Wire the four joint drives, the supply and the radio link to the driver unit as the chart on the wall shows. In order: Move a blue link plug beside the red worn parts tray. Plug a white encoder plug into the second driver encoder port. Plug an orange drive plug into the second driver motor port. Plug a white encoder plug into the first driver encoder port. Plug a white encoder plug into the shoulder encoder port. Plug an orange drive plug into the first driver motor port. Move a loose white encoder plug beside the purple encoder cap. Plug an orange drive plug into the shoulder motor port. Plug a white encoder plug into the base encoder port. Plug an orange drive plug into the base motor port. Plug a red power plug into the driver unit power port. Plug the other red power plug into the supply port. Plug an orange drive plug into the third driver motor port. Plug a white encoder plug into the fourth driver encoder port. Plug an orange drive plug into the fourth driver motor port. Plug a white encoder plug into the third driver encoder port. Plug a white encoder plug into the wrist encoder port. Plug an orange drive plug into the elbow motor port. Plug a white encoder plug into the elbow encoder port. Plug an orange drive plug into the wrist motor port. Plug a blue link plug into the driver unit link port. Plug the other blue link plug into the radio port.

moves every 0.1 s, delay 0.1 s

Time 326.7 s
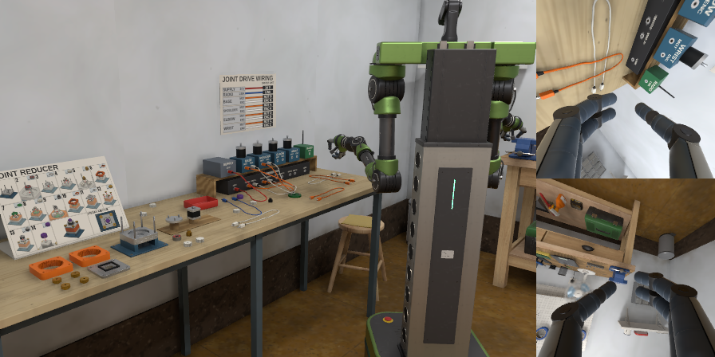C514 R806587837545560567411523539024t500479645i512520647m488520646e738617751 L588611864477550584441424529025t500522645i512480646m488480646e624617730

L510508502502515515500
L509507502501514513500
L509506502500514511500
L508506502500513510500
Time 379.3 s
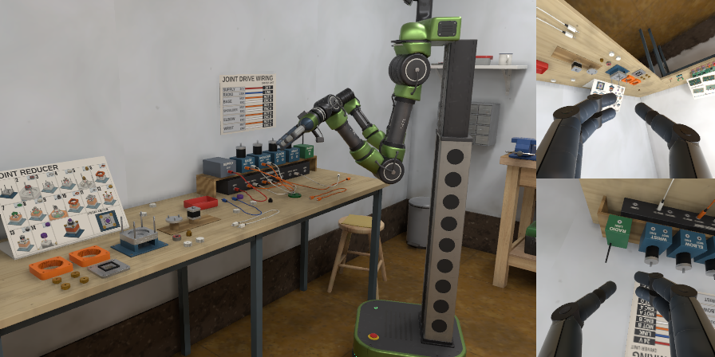C514 R576570892443561556447524419024t500479645i512520647m488520646e652598811 L514567660423560478510477403025t500521645i512479646m488480646e616598698

R496522446498482487500
R495522446498481487500
R495523446498481487500
R495523447498481487500
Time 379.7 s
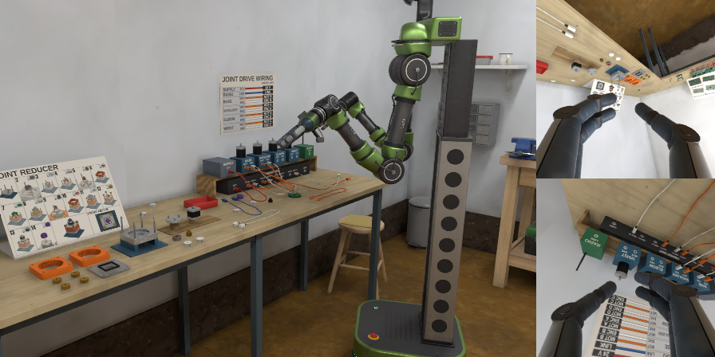C514 R574578872443571542469530410024t500479645i512520647m488520646e661599806 L514567660423560478510477403025t500521645i512479646m488480646e616598698

R495524447498481487500
R495525448498481487500
R495526448498482487500
R495528449498482486500
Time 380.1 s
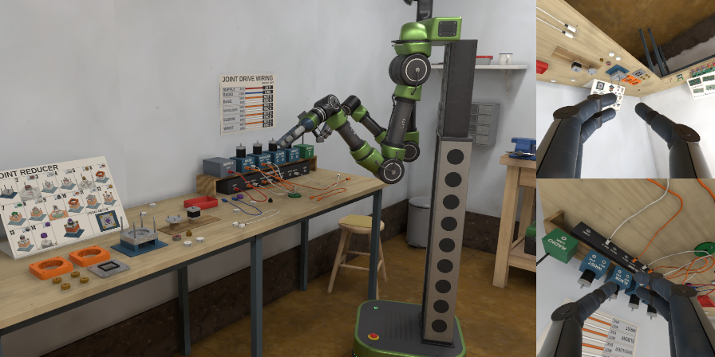C514 R572586855447579530493531405024t500479645i512520647m488520646e669598804 L514567660423560478510477403025t500521645i512479646m488480646e616598698

R494530450498481486500
R494532451498481487500
R495534452498481487500
R495535453498482487500
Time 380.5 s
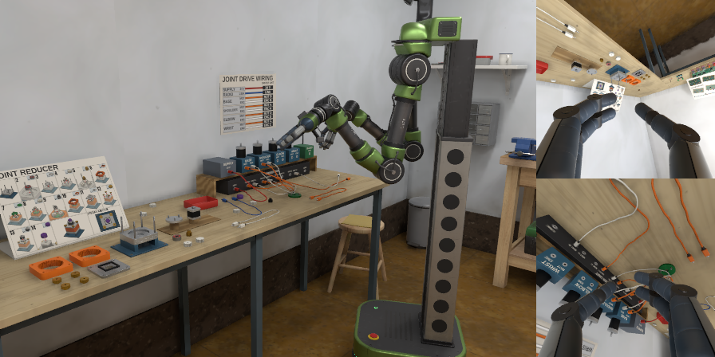C514 R569599834458589516523528407024t500479645i512520647m488520646e671598806 L514567660423560478510477403025t500521645i512479646m488480646e616598698

R495535454497482487500
R495535454497482487500
R495536453498481487500
R495536453498481486500
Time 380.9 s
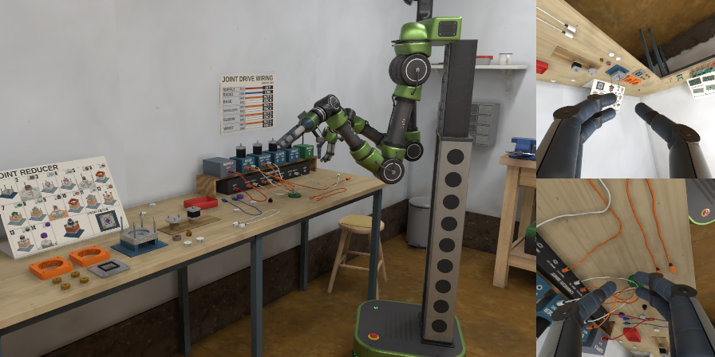C514 R567612817471595505547519414024t500479645i512520647m488520646e670598808 L514567660423560478510477403025t500521645i512479646m488480646e616598698

R495536453498481487500
R495535454498482487500
R495534456498483488500
R496529462498487490500
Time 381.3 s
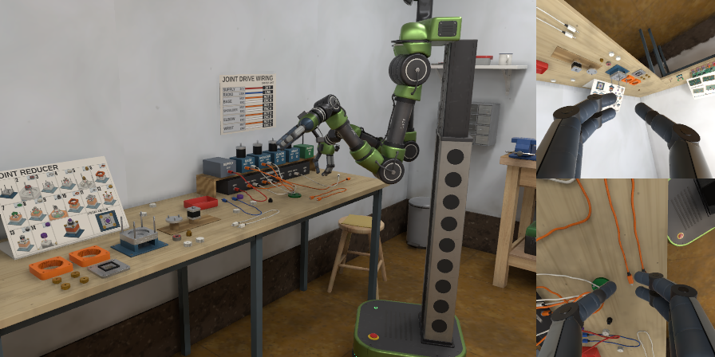C514 R565625799487599499569508428024t500479645i512520647m488520646e664599808 L514567660423560478510477403025t500521645i512479646m488480646e616598698

R497523469498492494500
R499514481
hold
hold
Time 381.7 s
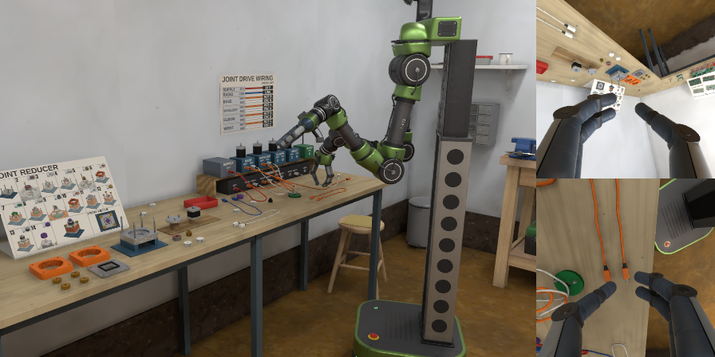C514 R564635787497600496577500437024t500479645i512520647m488520646e659599806 L513567660423560478510477403025t500521645i512479646m488480646e616598698

hold
hold
hold
hold
R501499501
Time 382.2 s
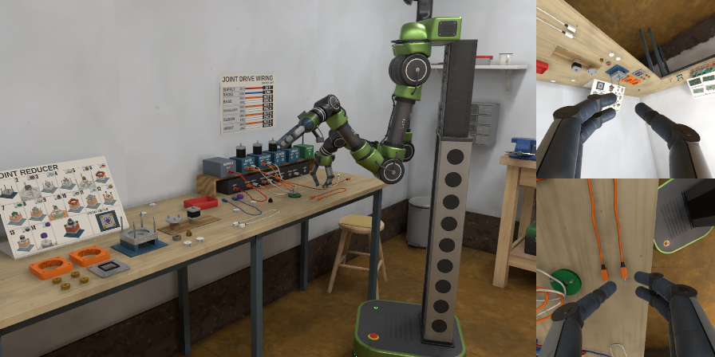C514 R564635787497600496577500437024t500479645i512520647m488520646e659599806 L514567660423560478510477403025t500521645i512479646m488480646e616598698

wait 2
R499507501500499500500
R498515501500498500500
R498525502500498500500
R498529502500498500500
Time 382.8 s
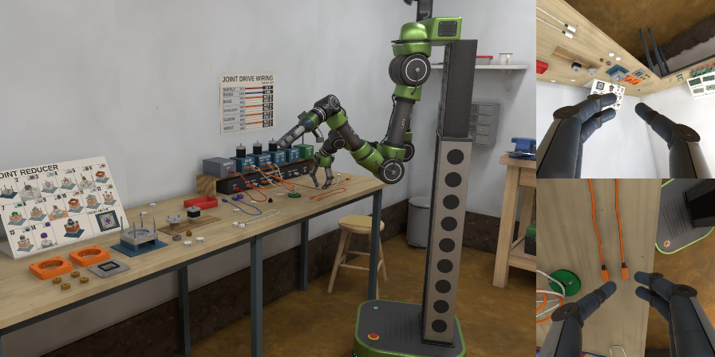C514 R563637787497600496578500437024t500479645i512520647m488520646e659599806 L514567660423560478510477403025t500521645i512479646m488480646e616598698

R499529501
R500523500
R501517500
R501512500
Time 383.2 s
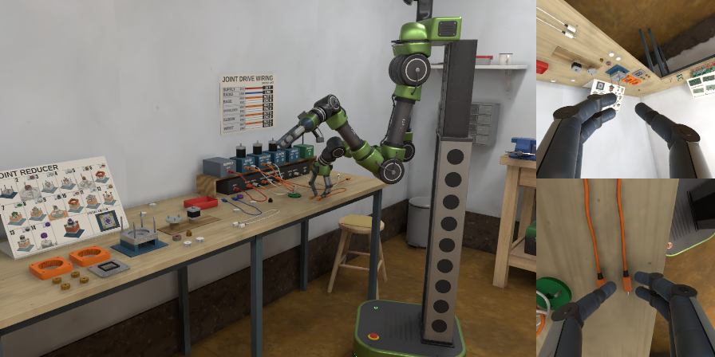C514 R562647787497600496579500439024t500479645i512520647m488520646e660599807 L514567660423560478510477403025t500521645i512479646m488480646e616598698

R501507500
R501504501
hold
R501502501
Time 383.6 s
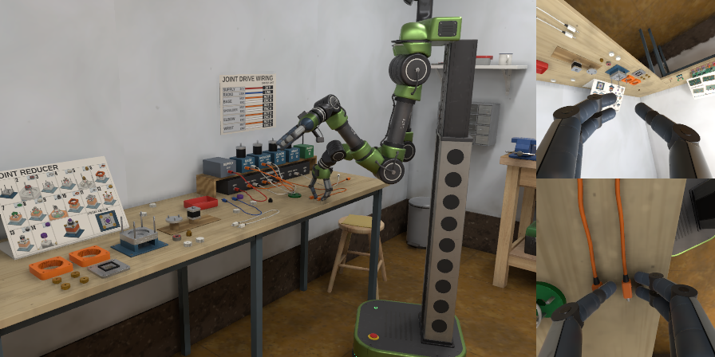C514 R563650787497600496579500439024t500479645i512520646m488520646e660599807 L514567660423560478510477403025t500521645i512479646m488480646e616598698

Rt500503499i500498500m500497499
Rt500508497i500494498m500493498
Rt500513495i500490497m500490497
Rt500501501i500498501m500498501
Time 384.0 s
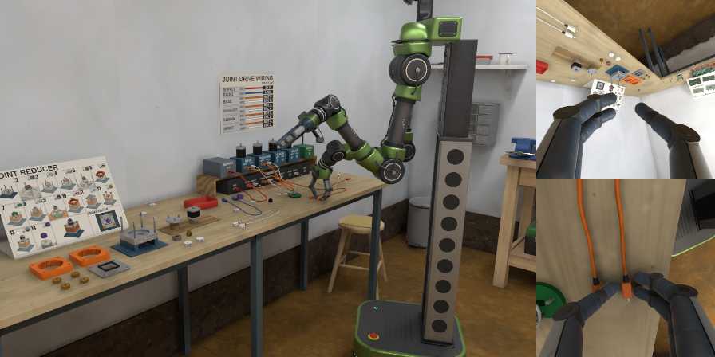C514 R563651787497600496579500439017t500484643i512518645m488516645e660599807 L514567660423560478510477403025t500521645i512479646m488480646e616598698

Rt500498503i500500502m500499502
Rt500492504i500500503m500504502
Rt500494502i500499502
Ri500498501
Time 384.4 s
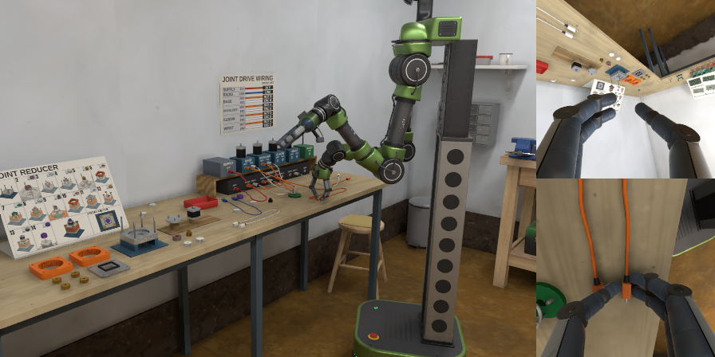C514 R562650787497600496579500439013t500484645i512514646m488516647e660599807 L514567660423560478510477403025t500521645i512479646m488480646e616598698

Ri500497501
Ri500496501
hold
Ri500495500
Ri500495500
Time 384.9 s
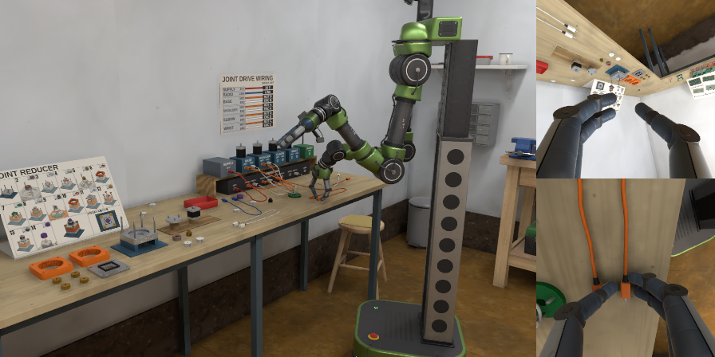C514 R563650787497600496579500439018t500480646i512512647m488518647e660599807 L514567660423560478510477403025t500521645i512479646m488480646e616598698

Ri500495500
Ri500495500
Rt500503499i500499499m500497499
Rt500506498i500497498m500495498
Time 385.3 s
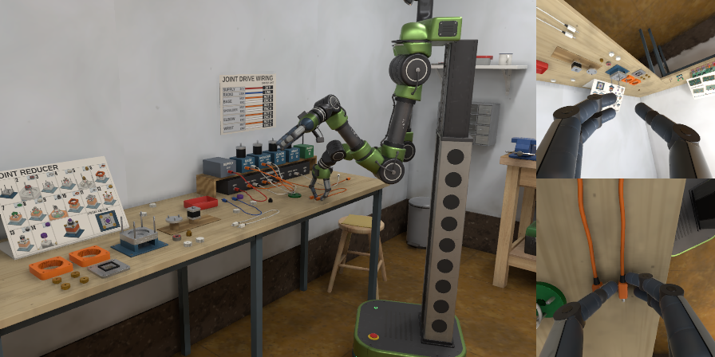C514 R563650787497600496579500439015t500480646i512507647m488518647e660599807 L514567660423560478510477403025t500521645i512479646m488480646e616598698

Rt500509497i500495498m500493498
hold
Rt500505498
Rt500505498
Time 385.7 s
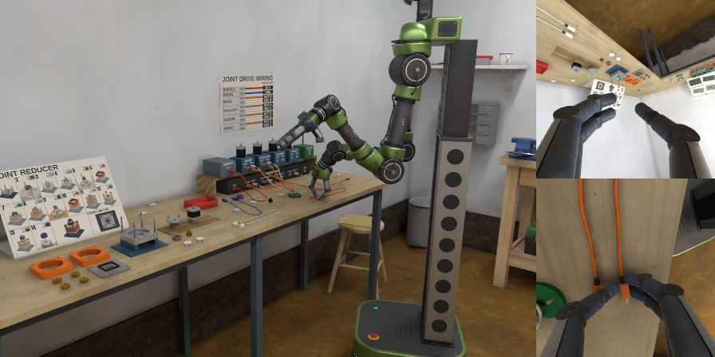C514 R562650787497600496579500439008t500484644i512507646m488512645e660599807 L513567660423560478510477403025t500521645i512479646m488480646e616598698

Rm500498499
hold
hold
R502497500t500509497i500492497m500495498
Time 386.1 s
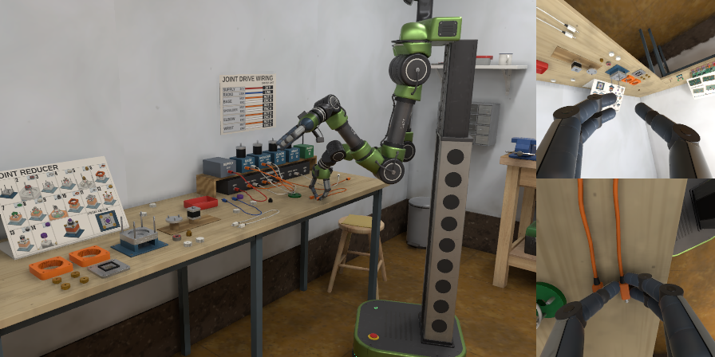C514 R562650787497600496579500439008t500484644i512506646m488512645e660599807 L514567660423560478510477403025t500521645i512479646m488480646e616598698

R502491500t500512496i500490496m500493498
R501479500t500510496i500492496m500495498
R501467500500500501500t500507498i500493497m500496499
R500455500500501503500
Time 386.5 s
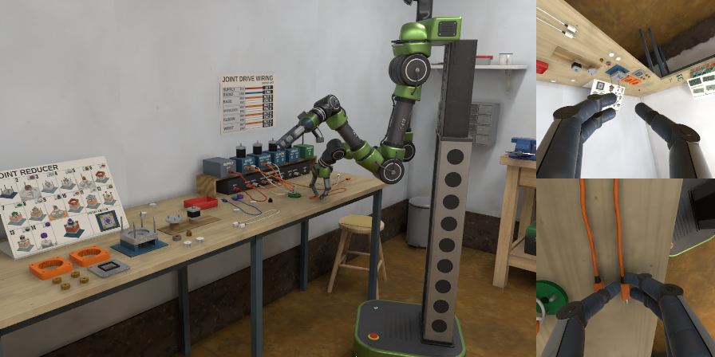C514 R563648787497600496579500439007t500486644i512507646m488512645e660599807 L513567660423560478510477403025t500521645i512479646m488480646e616598698

R501447500501502506500i500492497
R499441500501503509500t500508497m500495498
R497439498500504510500t500510496i500490496m500494498
R493438497499505511500t500511495i500489495m500492497
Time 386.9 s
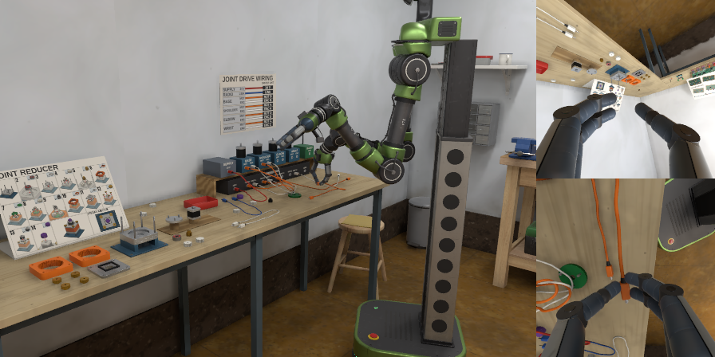C514 R562632787492600496578504438007t500485644i512507646m488512645e660599807 L514567660423560478510477403025t500521645i512479646m488480646e616598698

R490438495499505511500t500512495i500488495
R487439494499505511500
R484439493499505511500
R482438493498505512500t500510496i500490495m500493497
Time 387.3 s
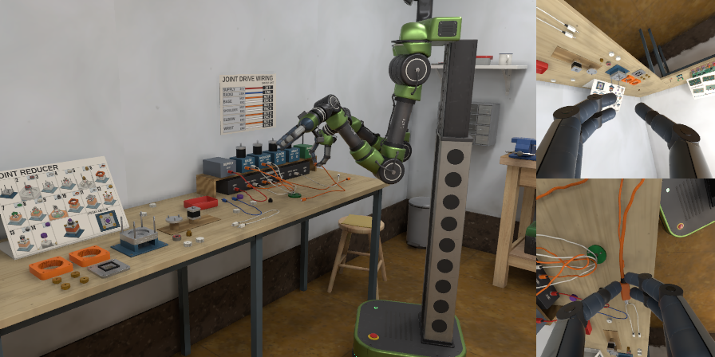C514 R558607786476597497572515433006t500486644i512507646m488512645e654599804 L514567660423560478510477403025t500521645i512479646m488480646e616598698

R481438493498505512500t500507498i500492497m500495499
R481439494497506511500
R480439494497506511500
R481438495497506511500t500508497i500491496
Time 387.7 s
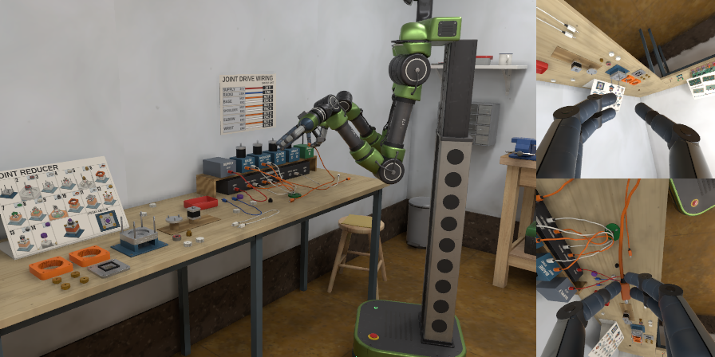C514 R551585783462592496565524427007t500486644i512507647m488512646e641597798 L514567660423560478510477403025t500521645i512479646m488480646e616598698

R483438496498506511500
R486438498498506511500
R488439500497506511500
R492439502497506511500
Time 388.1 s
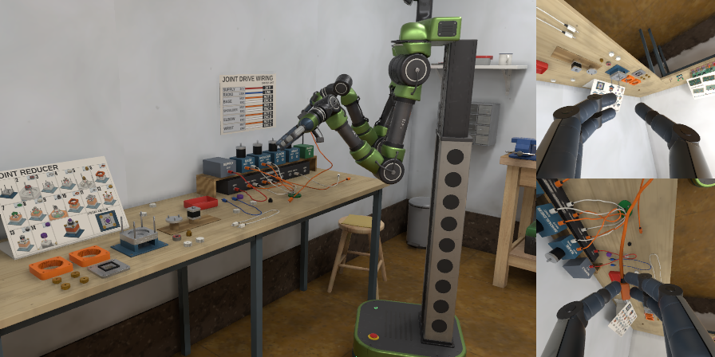C514 R544562781449586497555530422007t500486644i512507647m488512646e625591790 L513567660423560478510477403025t500521645i512479646m488480646e616598698

R496438504497505510500
R500438504497505510500
R502438504497504510500
R503439504497504510500
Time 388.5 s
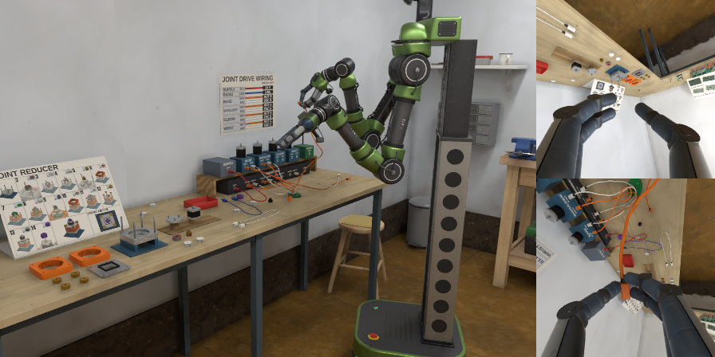C514 R541539782439579497546533417007t500486644i512507647m488512646e611582783 L514567660423560478510477403025t500521645i512479646m488480646e616598698

R503439505498504509500
R504440510498505509500
R505443517498506508500
R508451529498508508500
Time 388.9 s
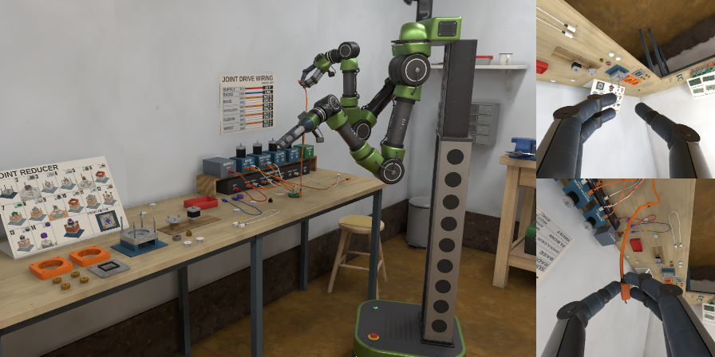C514 R541517784430571499537535414007t500486644i512507647m488512646e598569775 L514567660423560478510477403025t500521645i512479646m488480646e617598698

R511461540499510507500
R512473547500511505500
R512483549501511503500
R512492550502512501500
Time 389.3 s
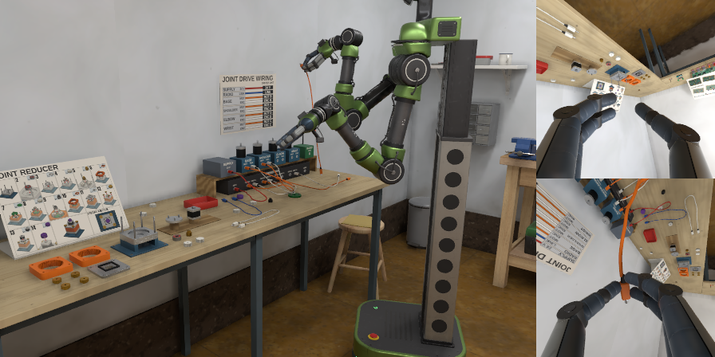C514 R544502796424565506524536410007t500486644i512507647m488512646e588558776 L514567660423560478510477403025t500521645i512479646m488480646e617598698

R512497550502512500500
R511499549502512499500
R511499549502512499500
R511500550502512499500
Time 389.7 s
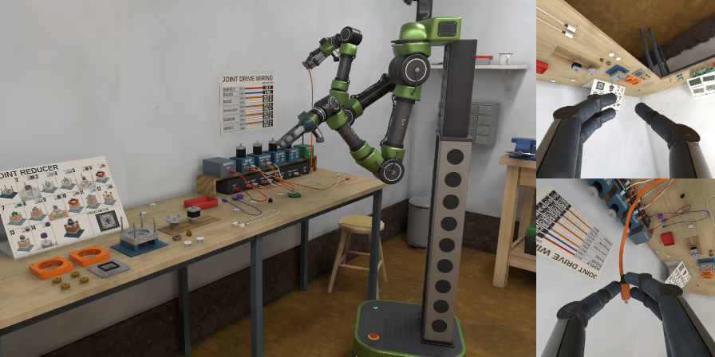C514 R547500812425564516513538408007t500486644i512507647m488512646e583556786 L514567660423560478509477403025t500521645i512479646m488480646e617598698

R512500550502512499500
R512500550501512499500
R512499549501512499500
R512499549501512499500
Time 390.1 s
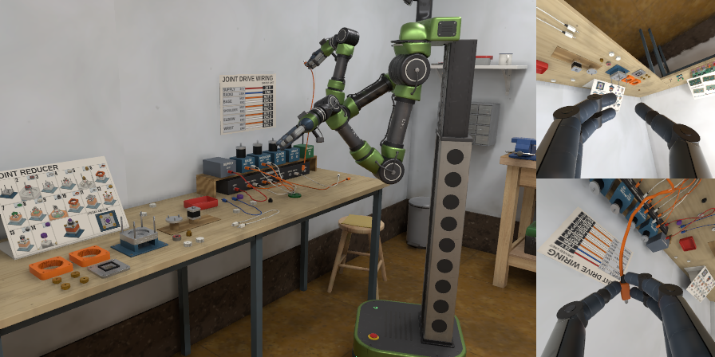C514 R551500833430565530498540408007t500486644i512507647m488512646e581556799 L514567660423560478509477403025t500521645i512479646m488480646e617598698

R513499549501511499500
R513499549501511499500
R513499549500511499500
R513499549500510499500
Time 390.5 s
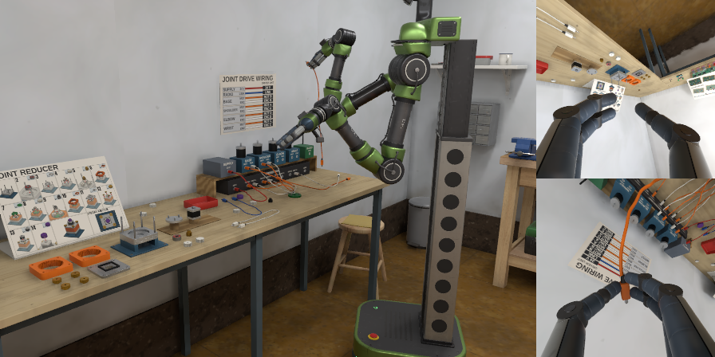C514 R555500851436565540486541410007t500486644i512507647m488512646e581556813 L514567660423560478509477403025t500521645i512479646m488480646e617598698

R513499549500510499500
R513499549500510499500
R513499549500510499500
R513499548499510499500
